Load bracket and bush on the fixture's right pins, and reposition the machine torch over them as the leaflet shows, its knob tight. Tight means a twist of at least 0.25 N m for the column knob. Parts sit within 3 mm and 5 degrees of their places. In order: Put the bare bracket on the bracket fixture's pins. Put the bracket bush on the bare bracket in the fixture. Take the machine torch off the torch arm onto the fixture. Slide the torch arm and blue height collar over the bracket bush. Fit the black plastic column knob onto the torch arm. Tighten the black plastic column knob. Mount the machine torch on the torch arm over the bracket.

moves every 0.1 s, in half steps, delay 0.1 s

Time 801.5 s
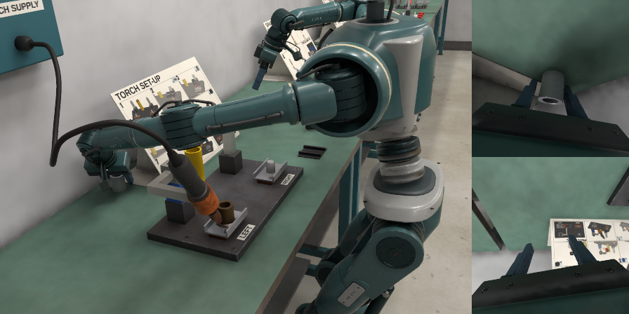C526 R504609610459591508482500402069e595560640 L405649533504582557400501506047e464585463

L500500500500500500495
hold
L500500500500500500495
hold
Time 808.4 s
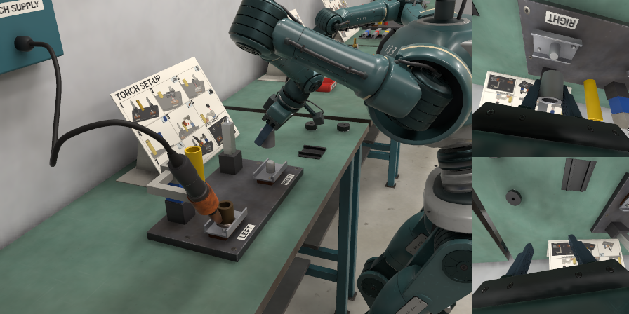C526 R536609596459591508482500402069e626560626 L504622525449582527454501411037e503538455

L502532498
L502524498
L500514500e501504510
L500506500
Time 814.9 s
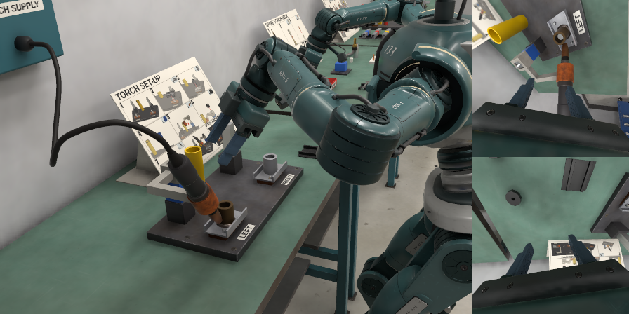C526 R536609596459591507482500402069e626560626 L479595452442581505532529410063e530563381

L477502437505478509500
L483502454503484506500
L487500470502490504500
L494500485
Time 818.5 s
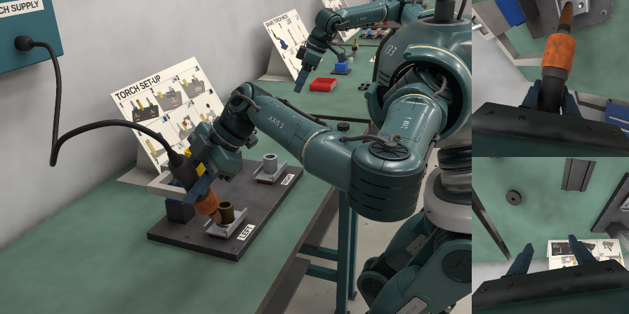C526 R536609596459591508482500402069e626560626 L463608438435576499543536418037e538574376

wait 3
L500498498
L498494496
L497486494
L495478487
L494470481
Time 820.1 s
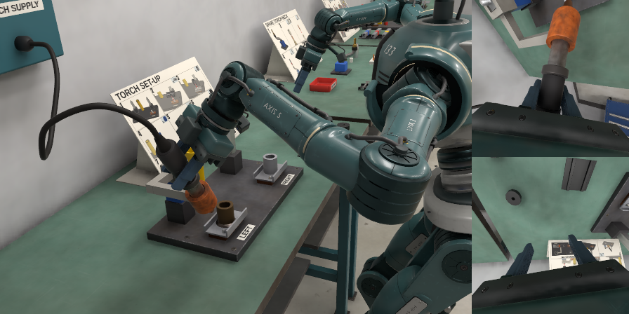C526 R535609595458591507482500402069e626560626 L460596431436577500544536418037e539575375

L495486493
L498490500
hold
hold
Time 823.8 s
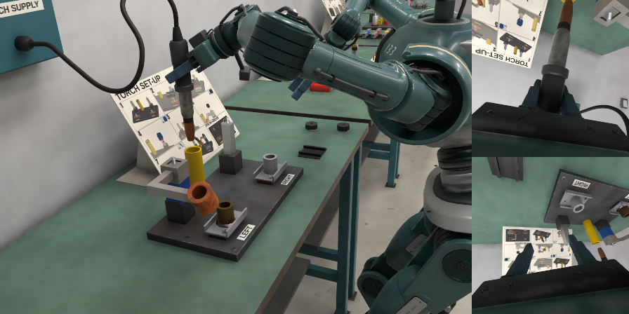C526 R527599549436577500499499400069e593544616 L456570502417550523474500403037e508539416

R498498496 L502504502
L502500502
hold
hold
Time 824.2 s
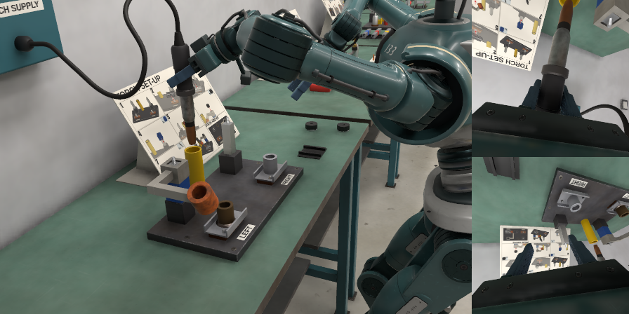C526 R527598548436577500500499400069e593544616 L456571502417551523474501403037e508539416

L502502500
L502508500
L502516500
L502524500498502502500
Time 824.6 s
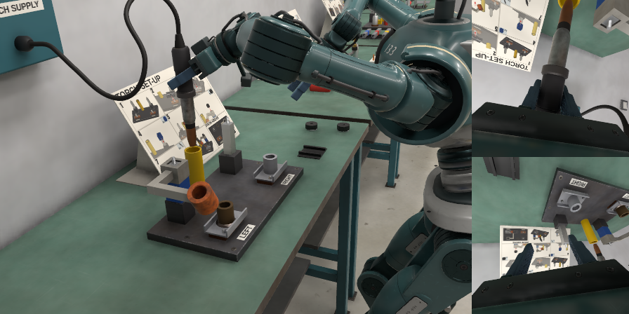C526 R527598548436577500500499400069e593544616 L456573502417550523474501403037e508540416

L502532502e496508503
L500538502e496508503
L500538502e494512503
L502538502e492514503
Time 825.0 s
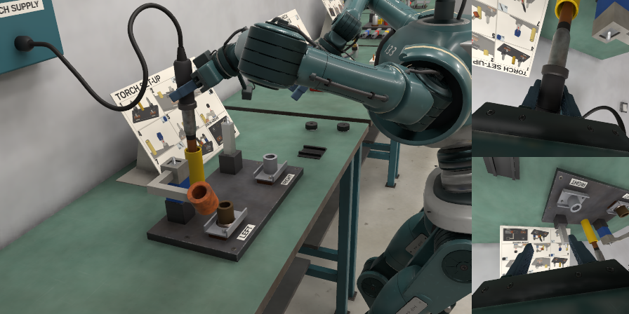C526 R527598548436577500500499400069e593544616 L456580502416549522474500403037e507542416

L502536502e491516505
L502536500e493514505
L500538500e494514503
L500538500e493516505
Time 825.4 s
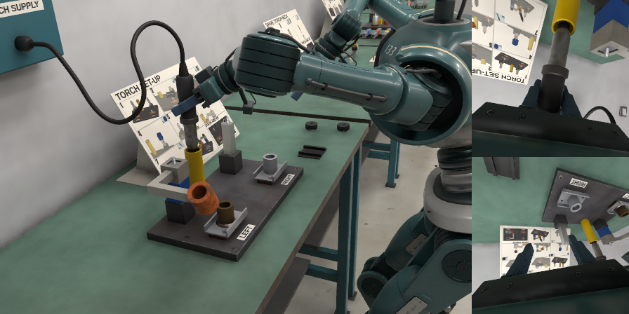C526 R527598548436577500500499400069e593544616 L456590502416550522474500403037e504546418

L500538500e493516505
L500536502e493514505
L502534502e493514507
L502530500e494516503
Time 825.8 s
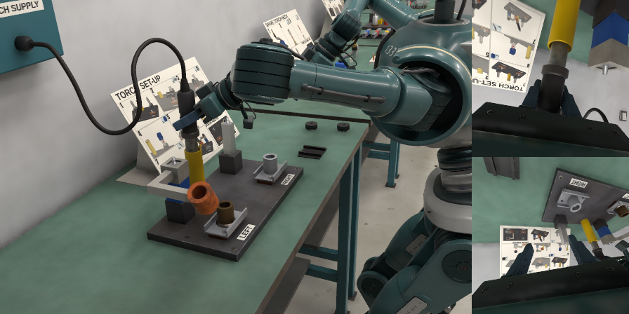C526 R527598548436577500500499400069e593544616 L456599502416550523474500403037e503550419

L502526500e496510503
L502522500e497506506
L502518500
L502512500
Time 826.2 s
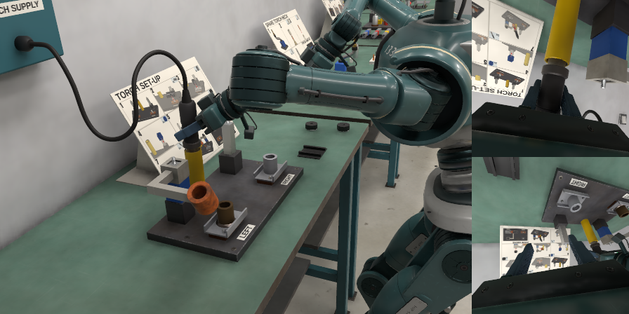C526 R527599548436577500500499400069e593544616 L456604502416550522474500403037e502552420

L502508500
L502504502
L502500502
hold
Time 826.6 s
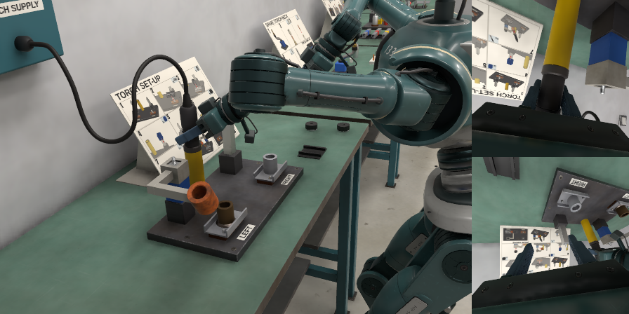C526 R526598548436577500500499400069e593544616 L456606502416550523474500403037e501553420

hold
L500500500500500500521
hold
hold
hold
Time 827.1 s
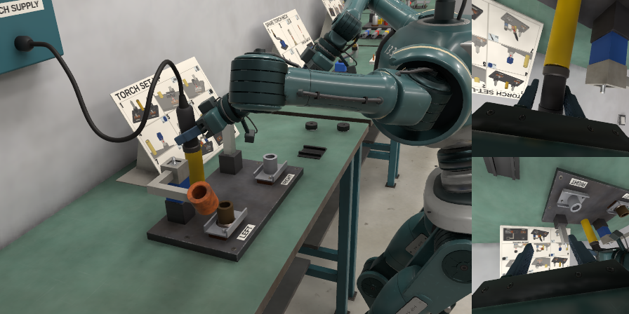C526 R527598548436577500500499400069e593544616 L456606502416549522474500403050e501553421

hold
hold
hold
hold
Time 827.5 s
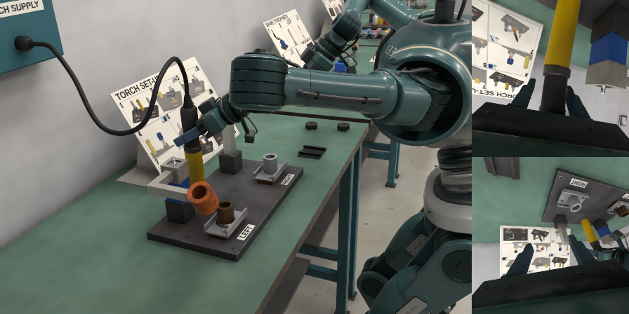C526 R527598548436577500500499400069e593544616 L456606502416550523474500403058e501553420

hold
hold
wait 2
L510494497
L521488494500500500503
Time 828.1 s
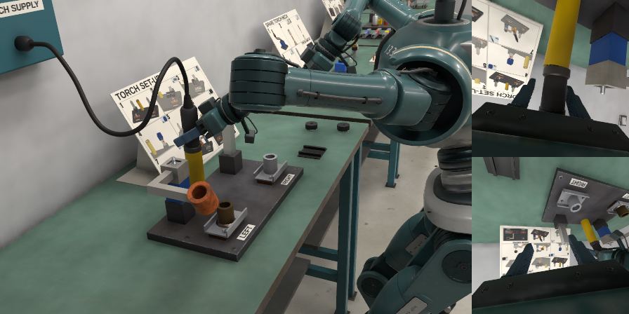C526 R527598548436577500500499400069e593544616 L456606502416550522474500403058e501553420

L535480492
L548472490500500500503
L554470488498504500500e512480483
L554472488494508497500e516472484
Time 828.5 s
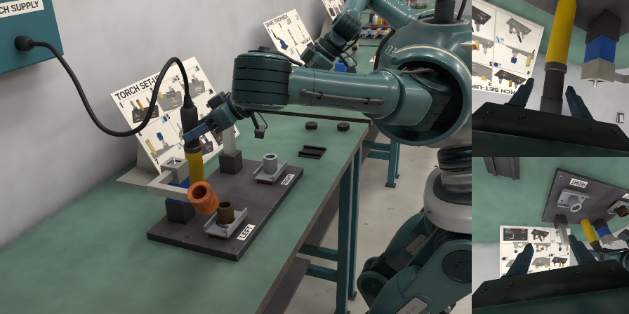C526 R527598548436577500500499400069e593544616 L465601500416550523473500404064e503550417

L543478491489514495500e517478476
L529486495485520492500e518488472
L518494500483526492500e518490472
L514498504481528492500
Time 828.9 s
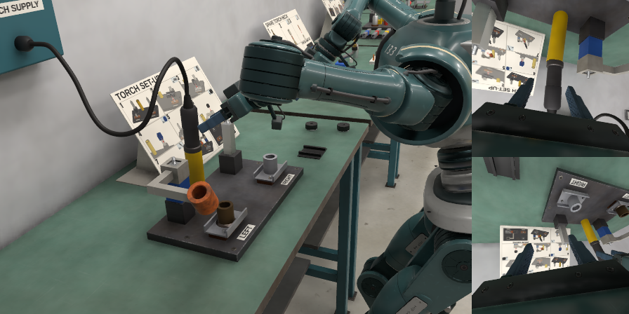C526 R527598548436577500500499400069e593544616 L473597499422555529461493408064e507546411

L514500504481530490500
L514500504481530490500
L514498502481530492500
L514498502479528491503
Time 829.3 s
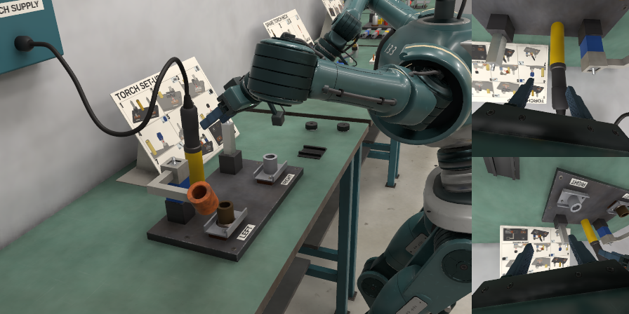C526 R527598548436577500500499400069e593544616 L476597500433565536441484421064e510545407

L514500502479528489500
L514500502481530490500
L514500500481530492500
L514498500479530491500
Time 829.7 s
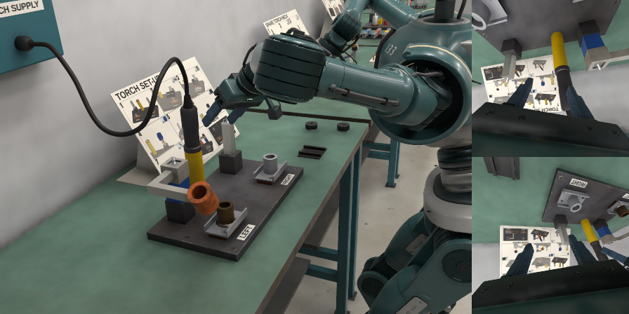C526 R527598548436577500500499400069e593544616 L479596500445574539426478437067e512544405

L516500500479530491500e505484505
L514500500479530489500
L514498500479530489500
L514498500481530492500
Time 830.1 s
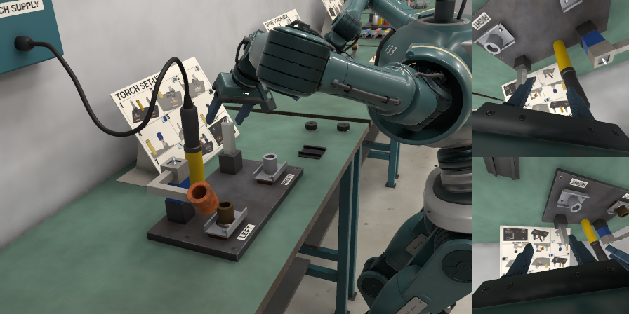C526 R527598548436577500500499400069e593544616 L483596500461585537411476462067e513541406

L514500498481530492500
L515498496479528491500
L514498498479528489500
L514500498479530489503
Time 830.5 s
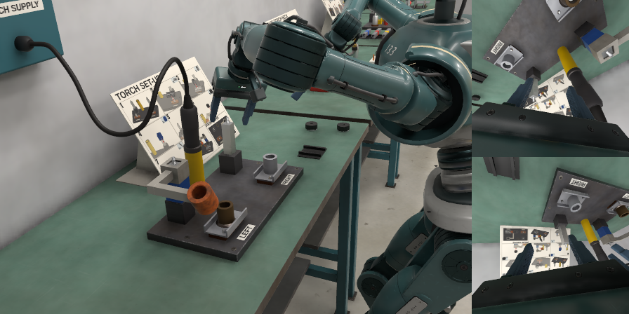C526 R527598548436577500500499400069e593544616 L486596500475592530403478486067e511540409

L515500496481530492500
L515498496481530492500
L515498496479530489500e493486527
L513498495479528489500
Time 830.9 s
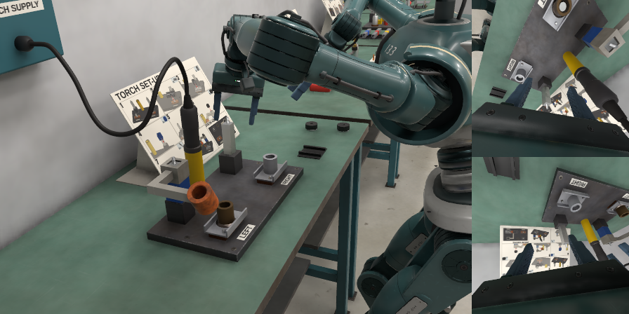C526 R527598548436577500500499400069e593544616 L489596499486597522402484508070e510539413

L513498495481528492500
L513498495481530492500
L511496495481526492500
L508498497485522494500
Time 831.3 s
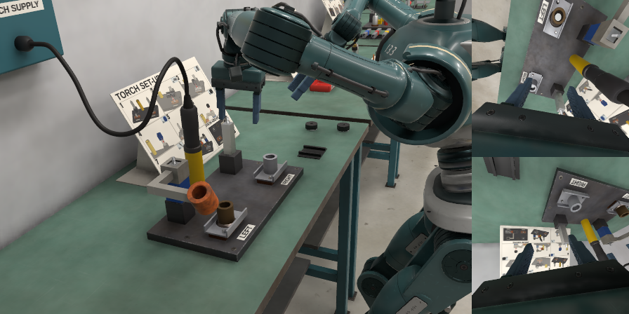C526 R527598548436577500500499400069e593544616 L492595498497600507406495535070e508537420

L508500499491516495500
L504500498494510497500
L502498498496504500500
hold
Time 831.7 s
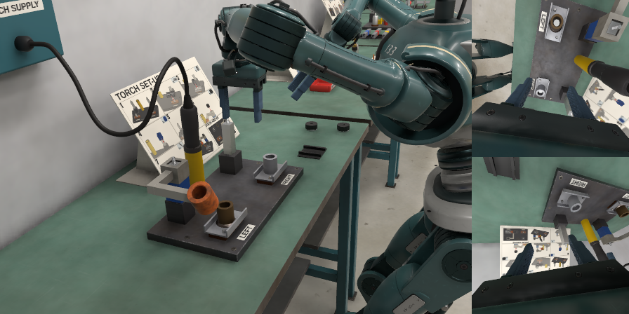C526 R527598548436577500500499400069e593544616 L493595498501600500410501545070e507536423

hold
hold
B501501500
B502506500
B504513500
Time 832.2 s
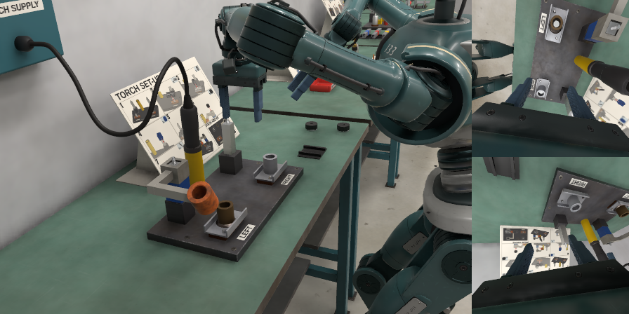C526 R526598548436577500500499400069e593544616 L493595498501600500410501544070e507536423

B506519500
B507524500
B508528500
B509532500
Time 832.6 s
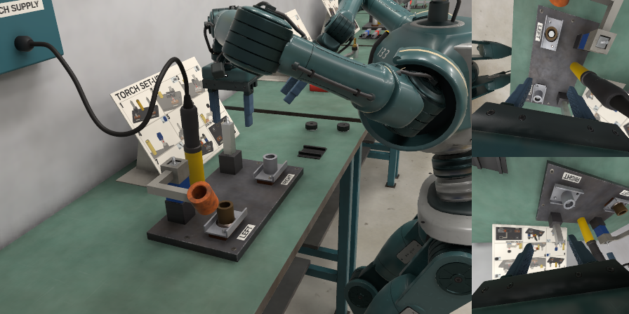C526 R520598541436577499500499400069e587544610 L487595491501600500410501544070e502536417

B510534500
B510534500
B510533500
B509532500
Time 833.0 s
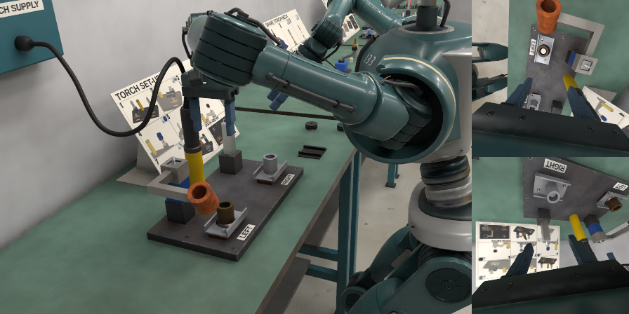C526 R509598528436577500500499400069e575544596 L476595477501600500410501544070e489536403

B508529500
B507524500
B506519500
B504513500
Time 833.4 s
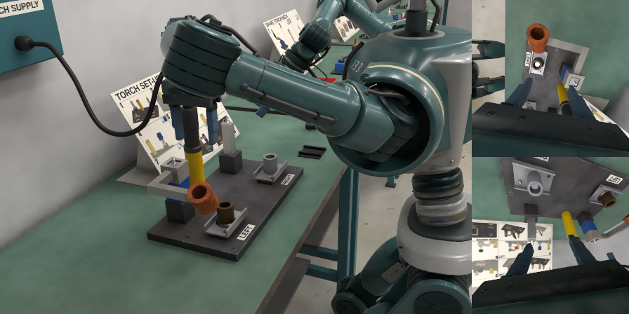C526 R501598519436577500500499400069e567544587 L468595469501600500410501544070e481536394

B502507500
hold
hold
hold
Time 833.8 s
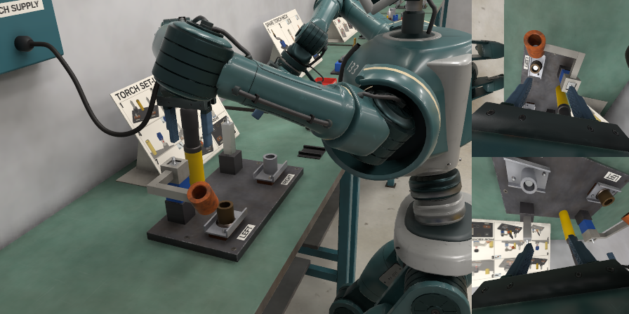C526 R500598517436577500500499400069e566544586 L467595467501600500410501544070e480536393

hold
hold
L494504503
L487508508
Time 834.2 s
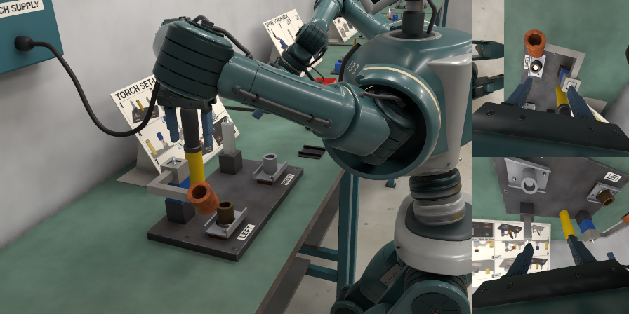C526 R500598518436577500500499400069e566544586 L466595468501600500410501544070e480536393

L478514515
L469518520
L461522525
L458526531
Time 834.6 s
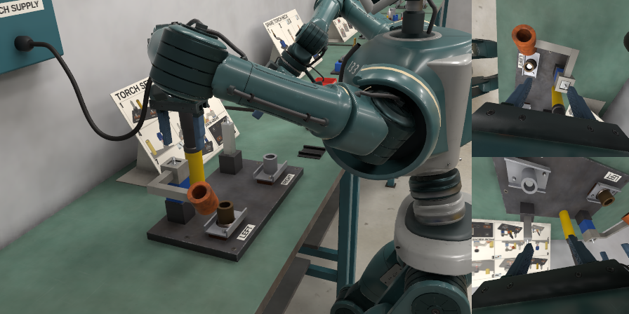C526 R500598517436577500500499400069e566544586 L460599472501600500410501544070e477539398

L462532528
L471536521500500500497e488512529
L482538512e492512519
L491542507e493516511
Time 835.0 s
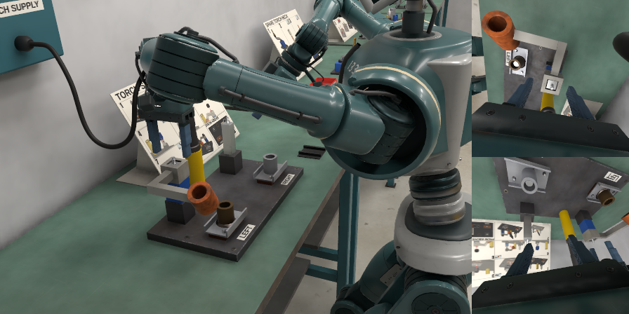C526 R500598517436577500500499400069e566544586 L454606477501600500410501544067e475542405

L496546502e491520505
L496546500500500500496e492518503
L498542500e494514503
L500534502
